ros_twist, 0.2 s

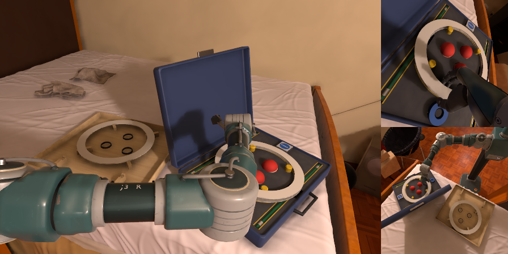R 441 -578 65, -24 31 -92, 56 -73 -39, 31, tips 15 24 124, 24 71 126, 6 70 125, -10 39 64, -22 39 59. Base. Camera -179 -452 648, 85 2 -53, 5 -100 4

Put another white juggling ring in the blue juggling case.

twist: {linear: {x: 0.013, y: -0.016, z: 0.032}, angular: {x: -0.05, y: -0.02, z: 0.00}}
gripper: {position: 0.032}
thumb: {thumb_x: 0.000, thumb_y: 0.000, thumb_z: 0.000}
index: {index_x: 0.002, index_y: -0.009, index_z: 0.002}
middle: {middle_x: 0.000, middle_y: 0.000, middle_z: 0.000}
ring: {ring_x: 0.000, ring_y: 0.000, ring_z: 0.000}
little: {little_x: 0.000, little_y: 0.000, little_z: 0.000}
cmd_vel: {linear: {x: 0.000, y: 0.000}, angular: {z: 0.00}}
